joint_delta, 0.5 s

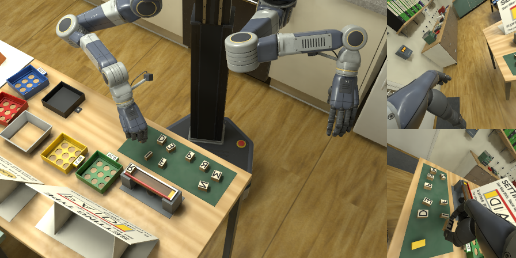R joints 77 61 -98 117 58 -60 4, 417 -188 79, -2 -1 -100, 80 60 -2, 14, tips 15 26 124, 15 66 125, 6 44 67, -10 40 60, -21 39 54. L joints -14 105 75 107 -71 -102 -89, 422 397 300, 0 0 -100, -100 0 0, 96, tips 15 12 123, 21 -106 124, 4 -106 125, -13 -107 122, -28 -104 102. Torso joints 630. Base. Camera 1327 100 1408, -59 -7 -81, -13 99 1

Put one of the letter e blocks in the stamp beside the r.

R222533658389327270971486t501514496i502487497m500501496r499502497l500501498 L500501499500499499500500t500500500 B500500500
